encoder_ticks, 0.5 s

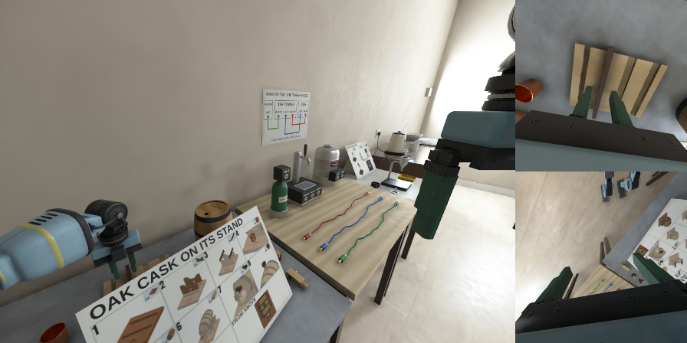R joints 6 137 50 108 -39 96 -132, 354 -246 438, 0 0 -100, 0 100 0, 110. L joints 100 43 -79 58 -99 88 54, 613 411 78, 0 0 -100, 63 -77 0, 32. Torso joints 449. Base. Camera 181 0 565, 94 0 -34, 0 -100 0
2115,3610,2619,3271,1605,3137,549,110,3186,2539,1150,2713,921,3053,2660,32,449,0,0,2048

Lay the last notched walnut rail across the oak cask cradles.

2114,3610,2619,3271,1604,3137,549,110,3157,2537,1147,2719,914,3022,2669,32,449,0,0,2048
